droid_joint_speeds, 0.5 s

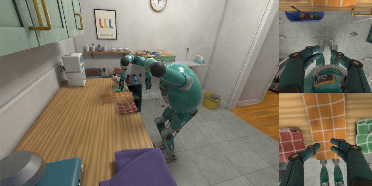R joints 131 37 -77 80 -83 93 -16, 554 18 977, 15 -1 -99, -5 -100 0, 27, tips 0 -23 145, 12 21 147, -12 21 146. L joints 138 52 -76 126 -63 85 11, 320 29 977, 0 0 -100, -5 -100 0, 27, tips 0 23 145, 12 -21 147, -12 -21 147. Torso joints 374. Base. Camera 667 1022 1433, -24 -86 -44, -97 25 3

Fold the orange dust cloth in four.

[-0.03, 0.14, 0.02, 0.21, -0.01, -0.06, 0.21, 0.68, 0.000, -0.014, 0.000, 0.000, 0.013, 0.000, 0.000, 0.012, 0.000, -0.02, 0.10, 0.00, 0.07, -0.06, -0.05, 0.12, 0.68, 0.000, 0.013, 0.000, 0.000, -0.012, 0.000, 0.000, -0.014, 0.000, 0.000, -0.001, 0.000, 0.000]
